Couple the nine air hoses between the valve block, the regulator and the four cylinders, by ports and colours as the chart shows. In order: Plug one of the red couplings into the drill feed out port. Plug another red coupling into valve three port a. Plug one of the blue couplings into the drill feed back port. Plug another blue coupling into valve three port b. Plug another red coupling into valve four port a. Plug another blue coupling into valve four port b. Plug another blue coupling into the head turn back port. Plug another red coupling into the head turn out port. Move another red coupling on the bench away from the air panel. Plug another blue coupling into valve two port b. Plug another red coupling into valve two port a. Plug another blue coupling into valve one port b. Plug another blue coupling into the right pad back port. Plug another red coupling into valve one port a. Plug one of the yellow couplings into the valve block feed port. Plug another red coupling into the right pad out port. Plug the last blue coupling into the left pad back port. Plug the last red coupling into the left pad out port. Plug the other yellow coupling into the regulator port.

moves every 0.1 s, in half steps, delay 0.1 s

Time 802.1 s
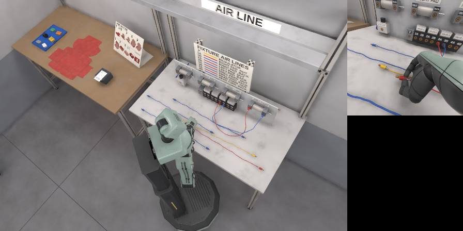C559 R449975501464589527561500579001t522541629i525567631m508554576r487552568e450946377

R502490502500504500500
R504480501500510502500
R510468500499516506500
R516460501499520506500
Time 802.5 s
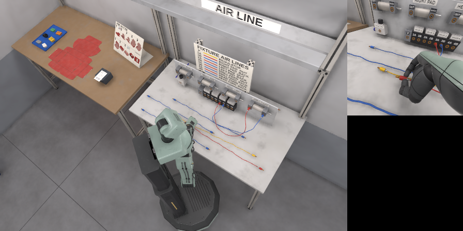C559 R450970502464589529566502575001t522541629i525567631m508554576r487552568e450946378

R522460500499524508500i501494497
R527464502500528510500t501508497i501493497
R531470503500530510500t501509496i501492496
R537474504499530508500t502510495i502491495
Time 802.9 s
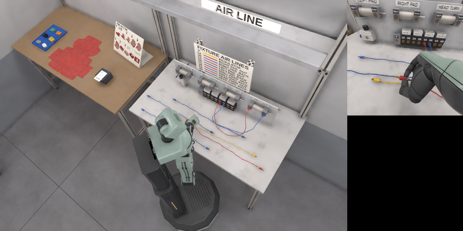C559 R456962502465586537580507559001t522541629i525567631m508554576r487552568e450947382

R543480505499528508500t502511495i502490494
R550480506500528510500t502512495i502489494
R554482505498530511500t501508496i501492496m500500499
R558484504497530509500t501507497i501493497
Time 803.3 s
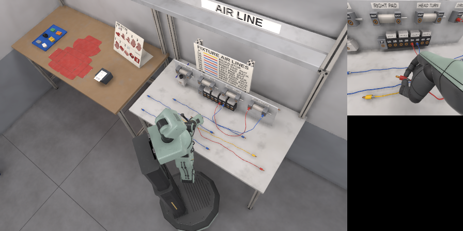C559 R467957504467583544590515540001t522541629i525567630m508554576r487552568e450948388

R560486506499530508500t501508496i501492496
R560488506499530508500t502510495i502491495
R558490504499530508500t502511495i502490494
R558492506499530508500t502512495i502489494
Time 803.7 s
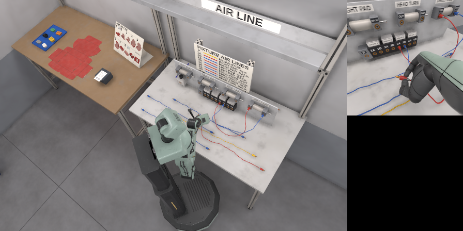C559 R480955505472581551596521519000t522541628i525567630m508554575r487552568e451948395

R556496507497530509500t502510495i502490495
R556500507497530509500t502509496i502492496
R556502507499530508500t502510495i502490495
R556506507499530508500t501509496i501492496
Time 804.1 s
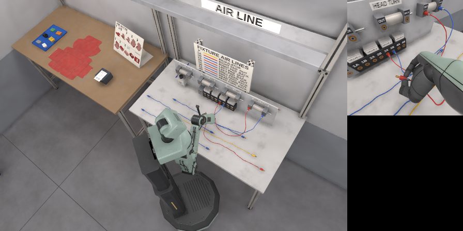C559 R493954507478580556596529496000t522541629i525567631m508554575r487552568e453948403

R556508507499530508500t501510495i501490495
R556510507500530510500t501509496i501492496
R554512509500530510500t502510495i502490495
R553514511497530509500t502509496i502492496
